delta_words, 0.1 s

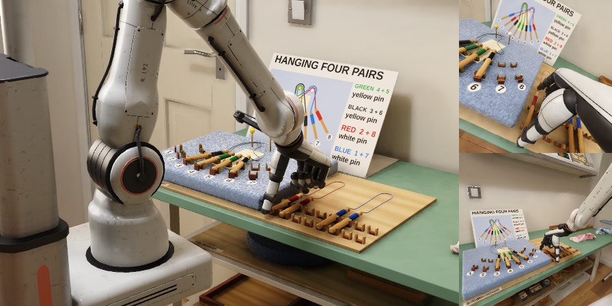R 135 675 1624, -15 98 13, 65 0 76, 96, tips 21 -14 176, 21 145 177, 9 62 106, -14 57 94, -30 55 85. Camera 713, 0 33 94, 100 0 0

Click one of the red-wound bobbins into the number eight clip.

R left 1 down 4 tipaway 0 open 1t500500499i500502500m500500500r500500500l500500500
